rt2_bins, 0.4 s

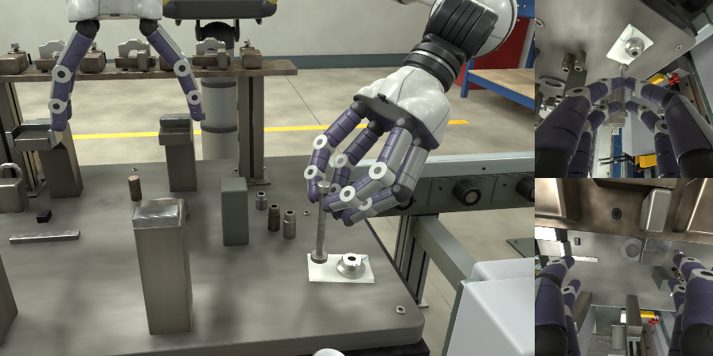R 720 -207 332, 0 0 -100, -7 100 0, 202, tips 29 -117 235, 29 116 235, -29 116 235, -29 -116 235. L 935 118 232, 27 -63 -73, 92 39 0, 0, tips 30 14 234, 29 -9 234, -29 -18 235, -29 16 235. Camera 1518 -96 572, -88 15 -44, 17 99 0

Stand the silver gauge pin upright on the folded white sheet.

0 128 128 128 128 128 128 0 128 128 128 128 128 128 128 128 128 128 128 128 126 132 124 128 128 128 255 128 128 128 128 128 128 128 128 128 128 128 128
